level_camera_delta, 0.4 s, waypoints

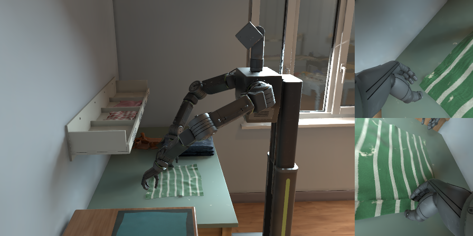R -37 844 1710, 22 96 17, -64 28 -72, 29, tips 13 18 105, 17 60 105, 3 60 105, -11 61 102, -23 63 92. L -147 799 1373, 5 100 -1, 99 -5 -14, 27, tips 12 -19 105, 18 -59 105, 4 -59 105, -10 -59 102, -24 -61 92. Base. Camera 867, -1 31 95, 100 2 0

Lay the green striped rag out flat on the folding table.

R500500500500500500501t500500500i500500500m500500500r500501501l500500500 L563498557497558495501t500500500i500500500m500500500l500500500 B500500500
